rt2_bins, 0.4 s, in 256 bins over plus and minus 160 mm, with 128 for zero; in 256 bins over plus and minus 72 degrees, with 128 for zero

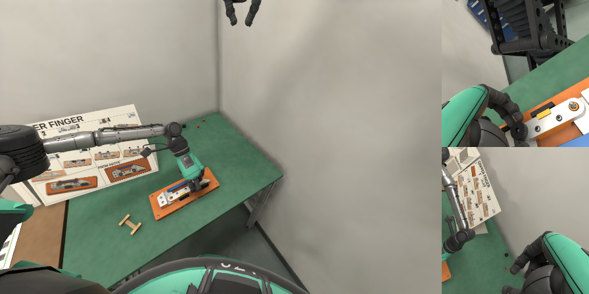R 498 42 532, 0 0 -100, 26 97 0, 7, tips 16 31 125, 15 63 125, 6 43 74, -10 40 66, -21 39 59. L 356 179 54, 0 0 -100, 68 73 0, 29, tips 15 -25 124, 23 -69 125, 6 -69 126, -10 -41 62, -22 -40 55. Base. Camera 93 14 569, 68 12 -73, 17 -99 0

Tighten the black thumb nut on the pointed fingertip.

0 128 128 128 128 128 128 236 128 128 128 128 128 128 128 128 128 128 128 128 128 128 128 127 128 128 129 128 206 178 128 128 128 128 128 128 128 128 128 128 128 131 128 128 130 128 128 128
